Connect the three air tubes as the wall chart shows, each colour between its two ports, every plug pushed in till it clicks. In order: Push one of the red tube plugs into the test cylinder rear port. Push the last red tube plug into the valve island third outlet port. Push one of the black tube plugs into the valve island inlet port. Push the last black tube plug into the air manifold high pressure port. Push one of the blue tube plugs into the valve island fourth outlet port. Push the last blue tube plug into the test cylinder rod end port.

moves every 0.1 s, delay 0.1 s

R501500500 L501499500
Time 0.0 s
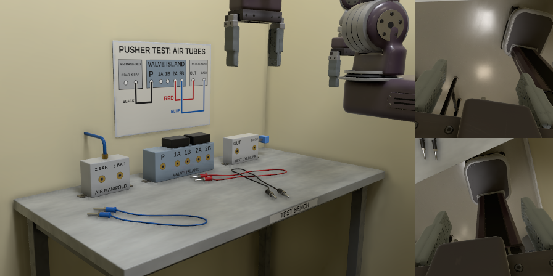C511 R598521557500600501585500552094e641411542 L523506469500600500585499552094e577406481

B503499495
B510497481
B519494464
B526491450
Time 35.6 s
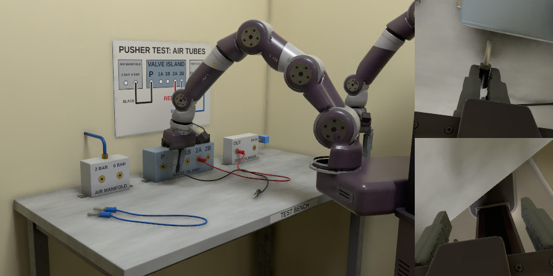C511 R616580591500600500597500523094e652470563 L475589578485598515572500569014e532488547

L497500503
L497498504501500501500
L497498504
L497499503
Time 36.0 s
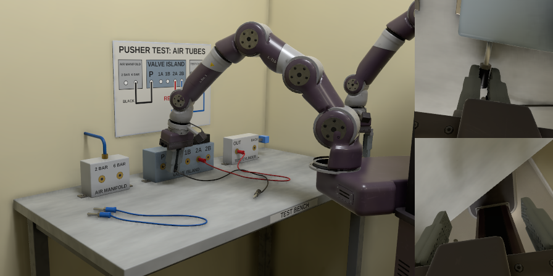C511 R616580591500600500597500523094e652470563 L473590579485598516573500569014e531489547

L497499503
hold
hold
hold
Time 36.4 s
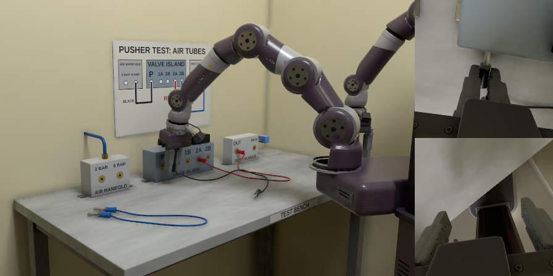C511 R616580591500600500597500523094e652470563 L471590581485598516573500569014e530490548

hold
hold
L501497499
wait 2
L498497503
L494497507
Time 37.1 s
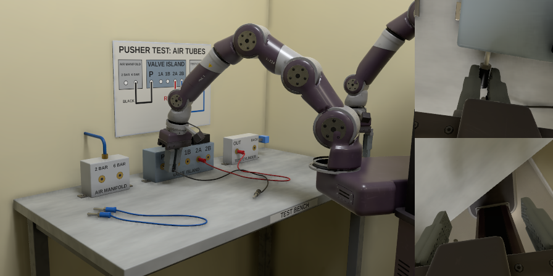C511 R616580591500600500597500523094e653470563 L471590581486598516573500569014e530490548

L491497510
L490497511
L490497510
L489497511
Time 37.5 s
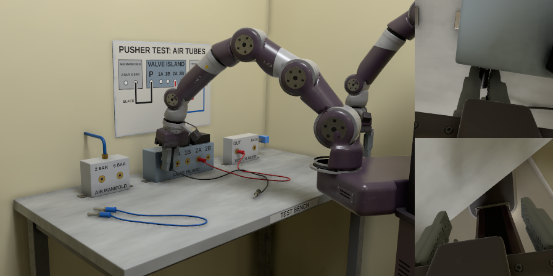C511 R616580590500600501597500523094e652470563 L469590583487598515573499569014e528493550

L492497508
L496497504
L501497500
L505497495
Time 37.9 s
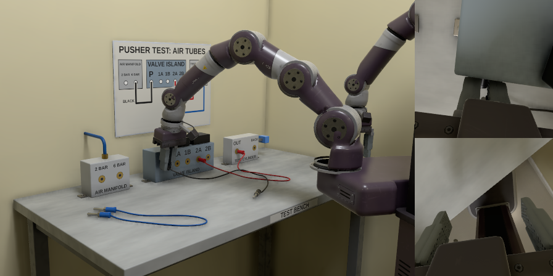C511 R616580590500600501597500523094e652470563 L468590585487598515573499569014e527494551

L506497494
hold
hold
L505497496499500500514
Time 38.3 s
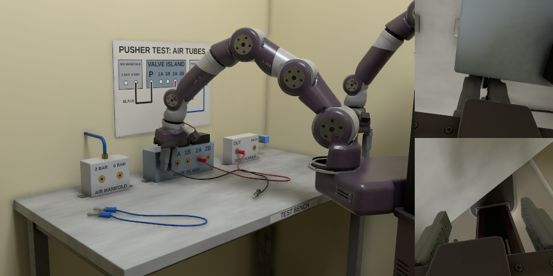C511 R616580591500600500597500523094e653470563 L468590584485597516573500569014e529492550

L503497498
L502496499
L502495499
L508487494500498500500
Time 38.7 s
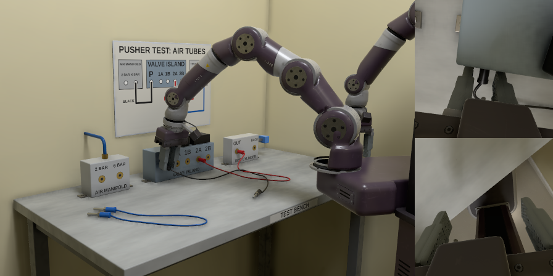C511 R616580591500600501597500523094e653470563 L469589583485598516573501569028e529492550

L518480488501493500500
L531483484501480500500
L542492482501468500500
L547499483501462501500
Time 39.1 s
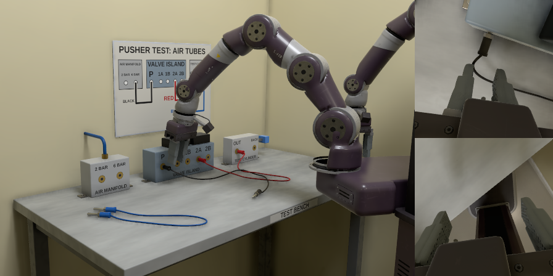C511 R616580591500600500597500523094e652470563 L478583579481597513557500582028e536484547

L548502483500459501500
L548503482500459501500
L548504482500459501500
L548504482500460501500
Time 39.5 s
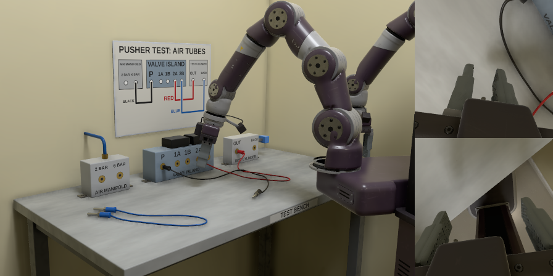C511 R616580591500600500597500523094e652470563 L498584571475597501501500600028e551476545

L549504482500460501500
L550504482499459501500
L550504483499459500500
L549504483499460500500
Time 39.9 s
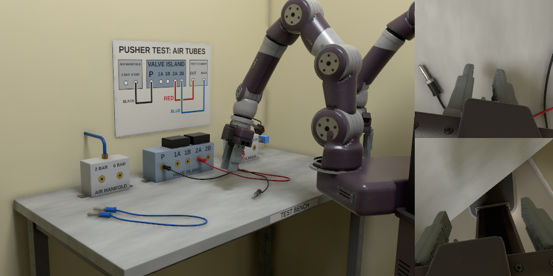C511 R616580591500600500597500523094e652470563 L519585564477596485444499583028e562474544

L547504484499463500500e512498500
L538503487499470500500e508498500
L528502490500478499500e505499500
L516502494500487499500e502500500
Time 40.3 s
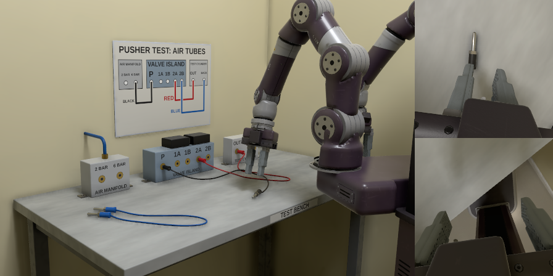C511 R616580591500600500597500523094e652470563 L535587559484596475413499550028e568473543

L506500498e499501500
Le499501500
hold
hold
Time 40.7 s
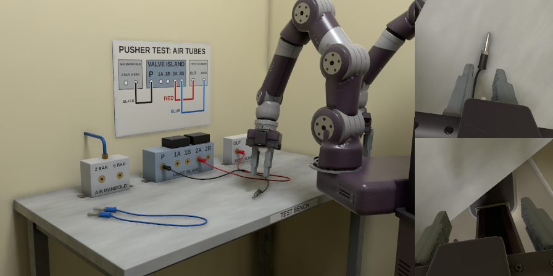C511 R616580591500600500597500523094e652470563 L539587557488596473408500540028e569473543

hold
L501500500
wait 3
L500510498500501500500
L499519497500502500500
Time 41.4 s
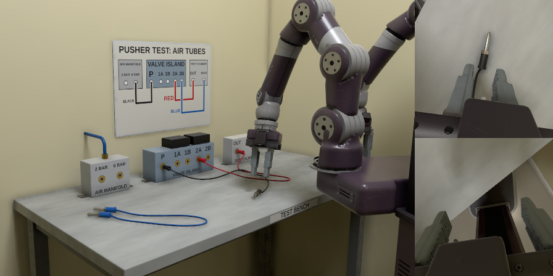C511 R616580591500600500597500523094e652470563 L539587557488596473408500540028e568473543

L499521497500502500500
L499518497500502500500
L500514496
L500509497
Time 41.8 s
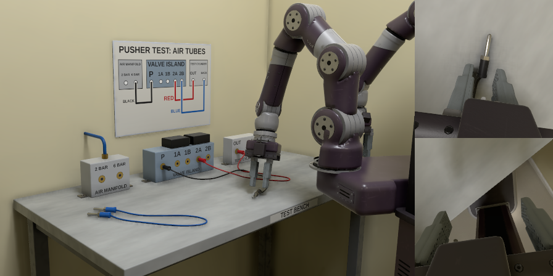C511 R616580591500600500597500523094e652470563 L538596556488596473409501542028e564477549

L500506498
L500505498
L500503498
hold
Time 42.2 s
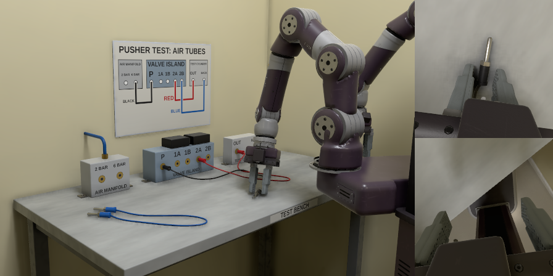C511 R616580591500600500597500523094e652470563 L538600555488596473410500543028e562480550

hold
L501502499
L501502499500500500472
hold
L499502499
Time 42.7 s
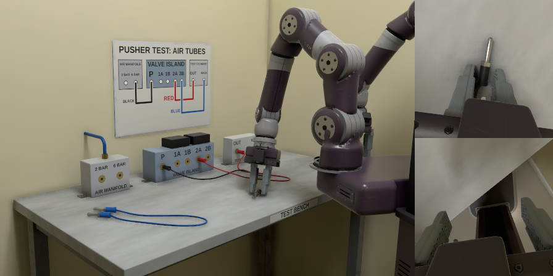C511 R616580591500600501597500523094e652470563 L538600555488596474410501543014e562480550

hold
L499500499
L500488501
L498474503500503501500
L482470501499513500500
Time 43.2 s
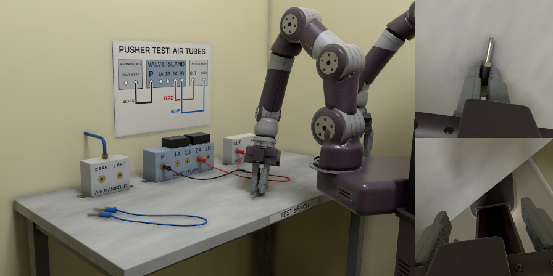C511 R616580591500600500597500523094e652470563 L538598555488596474410500543014e563478549

L465475496499523500500
L452480494499529501500
L448485493499532501500
L447488492499533501500
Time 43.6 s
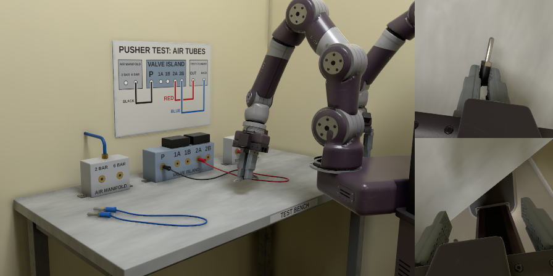C511 R616580591500600500597500523094e652470563 L524587555481596479426500567014e564473542

L447489493499533502500
L447491493499534502500
L447493494499534502500
L448496494500533501500
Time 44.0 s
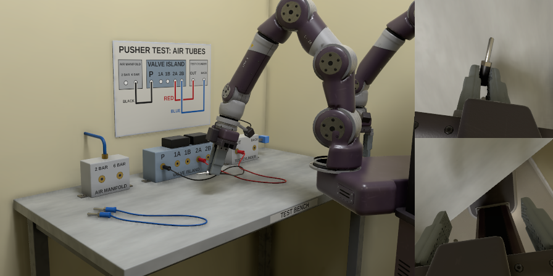C511 R616580591500600500597500523094e652470563 L501584552473596490467500595014e555473538

L447497495500533501500
L447498495500533502500
L447499495500533502500
L448499494500533502500
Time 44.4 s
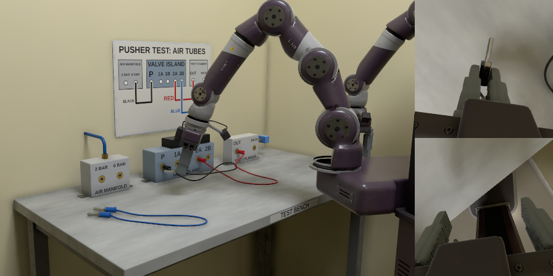C511 R616580591500600500597500523094e652470563 L481583550471596503509500600014e542477535

L448499495501533502500
L450501496501531502500
L454504498501528501500
L467511503501518501500
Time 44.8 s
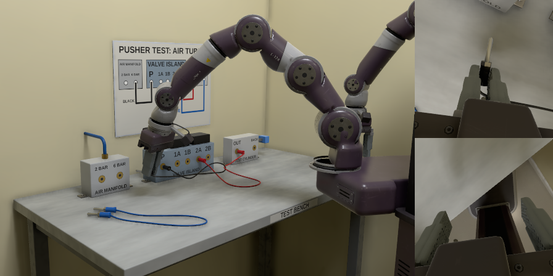C511 R616580591500600500597500523094e652470563 L456584548476595518560500580014e526488530

L480514507500508502500
L491509506
hold
hold
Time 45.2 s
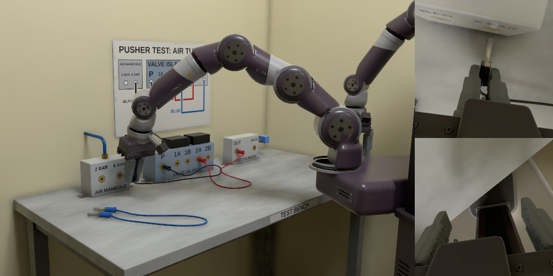C511 R616580591500600500597500523094e652470563 L446590550479595522572500569014e518498530

hold
hold
hold
L499499501501499500500
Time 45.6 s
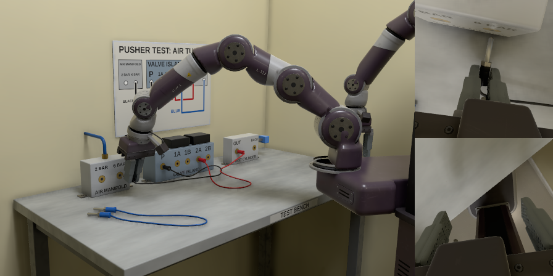C511 R616580591500600500597500523094e652470563 L446590550479595522572500569014e518498531

L497499503501498500500
L497499503
L497499504
L497499504
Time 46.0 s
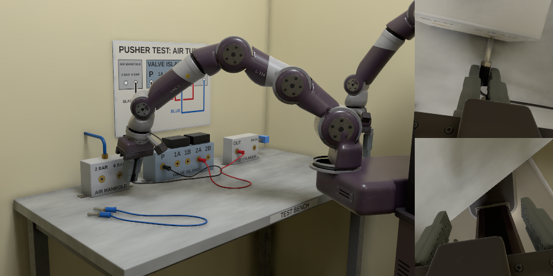C511 R616580591500600500597500523094e652470563 L444590551478595522571500570014e517499531

L497499504
L498499503
hold
hold
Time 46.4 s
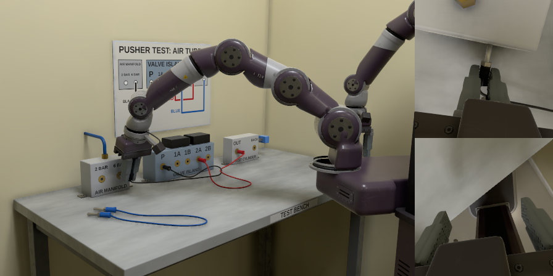C511 R616580591500600500597500523094e652470563 L443590553478595522571500570014e516501532

hold
L496498504
L492498508
L490499511
L489499511
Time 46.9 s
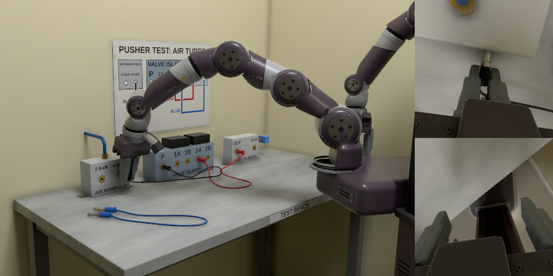C511 R616580591500600501597500523094e652470563 L441590554479595522571499570014e515503533

L489498512501499502500
L489499511
hold
L494498506
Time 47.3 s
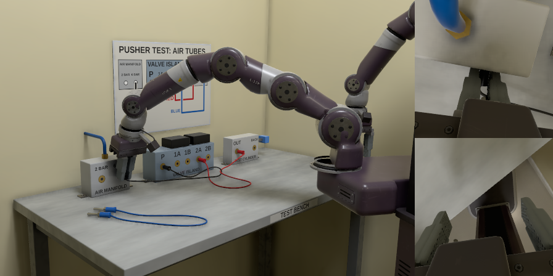C511 R616580590500600501597500523094e652470563 L439590557480596521571499571014e513506535

L498498502
L502499497
L504499497
L504498497
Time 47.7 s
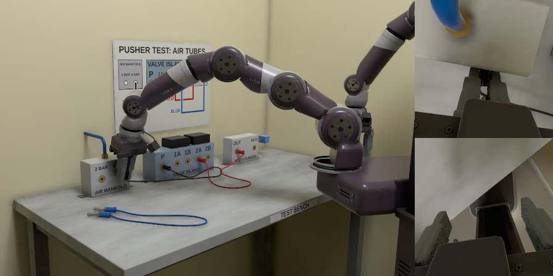C511 R616580590500600501597500523094e652470563 L439590557479595522571499570014e514505534

hold
L503498498
hold
L503498498500500500514
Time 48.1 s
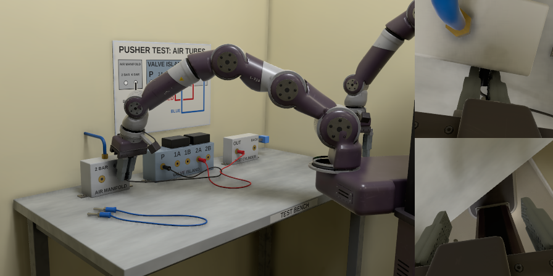C511 R616580591500600500597500523094e652470563 L439590557478595523571500571014e515504534

hold
L502498499
L500497500
L501495499
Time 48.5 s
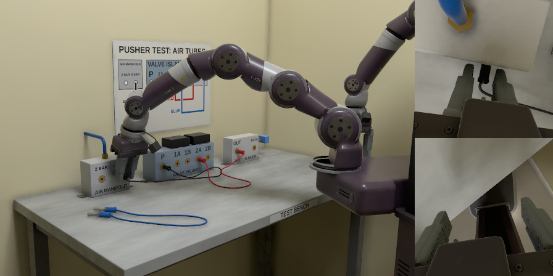C511 R616580591500600501597500523094e652470563 L440590556478595523571500571028e515504534

L505487493500499500500
L509480485500497500500
L508484474499492499500
L505492464498487498500
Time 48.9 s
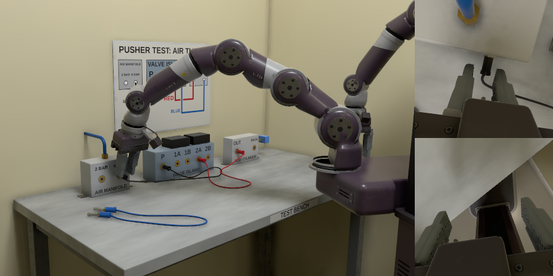C511 R616580591500600500597500523094e652470563 L441585553477595522569500572028e517499532

L502500460499484498500
L500504460499483498500
L500506460498483498500
L501505461498483498500
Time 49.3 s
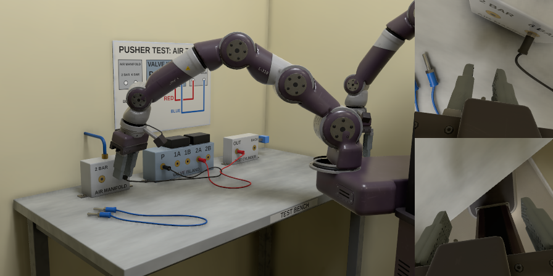C511 R616580591500600500597500523094e652470563 L442584537475596515551499586028e518497526

L501505462499483498500
L501505464499485498500
L501504472499488498500
L501501481499491499500
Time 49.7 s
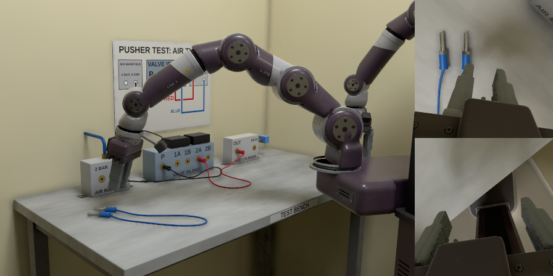C511 R616580591500600500597500523094e652470563 L441587522476597509532499595028e518498520

L501500490
L501499497499499500500
hold
L501499500
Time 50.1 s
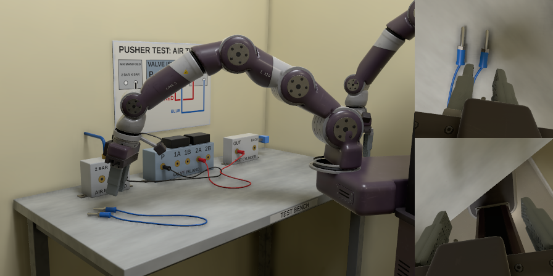C511 R616580591500600501597500523094e652470563 L441588515476597505521500598028e517499518

L501501500
L499509500500498500500
L497518501500497500500
L497521502500497500500
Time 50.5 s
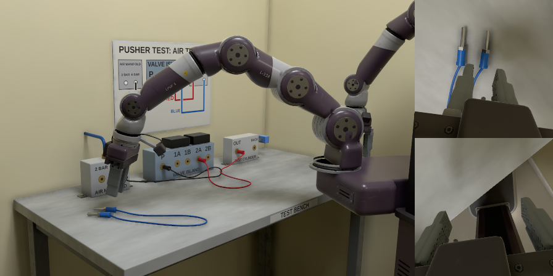C511 R616580591500600501597500523094e652470563 L441589515476597505520500598028e516500518

L497519501500497500500
L498513501
L499509500
L499506500
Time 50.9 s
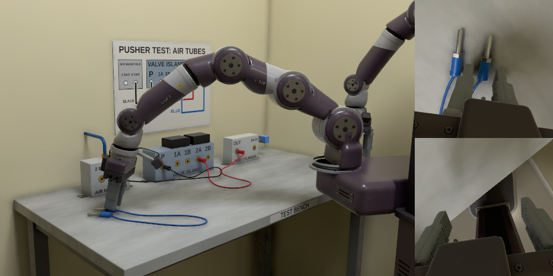C511 R616580591500600501597500523094e652470563 L440598516477597504516500599028e513506518

L499506500
hold
hold
hold
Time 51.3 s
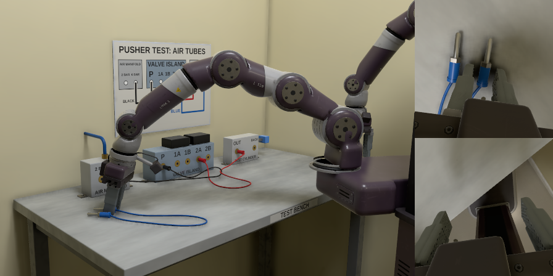C511 R616580591500600501597500523094e652470563 L439601516477597504516500599028e512508518

L501499500500500501472
hold
hold
hold
L502492500
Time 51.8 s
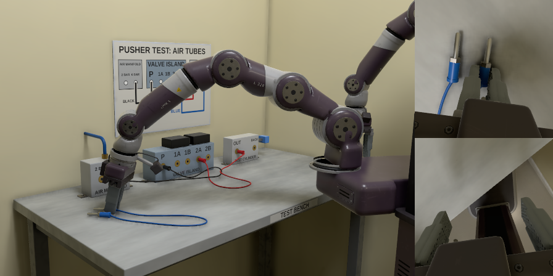C511 R616580591500600501597500523094e652470563 L439601516476597504516500599014e512508518

L505479500
L512472507500502500500
L521473519500504500500
L528479530500506499500
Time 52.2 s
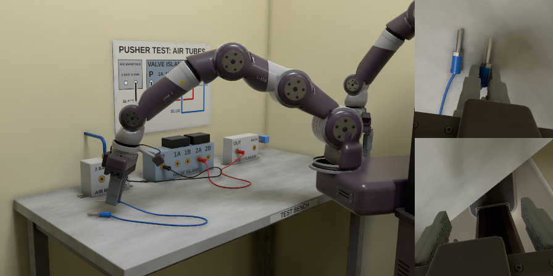C511 R616580591500600501597500523094e652470563 L441594517476597504517500598014e516502519

L531486536500507499500
L533490539501508499500
L533491540501508499500
L533491539501508499500
